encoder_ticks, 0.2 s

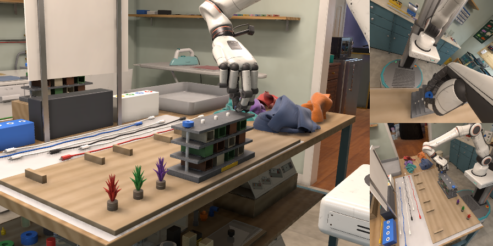R joints 11 28 83 -36 131 152, 520 -69 1013, 0 -2 -100, -85 52 -1, 16, tips 22 46 177, 34 82 178, 9 84 178, -15 61 79, -31 59 72. Torso joints 499. Base. Camera -74 975 1233, 59 -78 -23, -79 -61 3
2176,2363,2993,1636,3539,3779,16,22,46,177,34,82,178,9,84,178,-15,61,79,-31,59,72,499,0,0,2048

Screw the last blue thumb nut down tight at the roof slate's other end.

2219,2342,3025,1769,3460,3943,14,22,45,177,34,83,178,9,85,178,-15,61,79,-30,59,72,498,0,0,2048
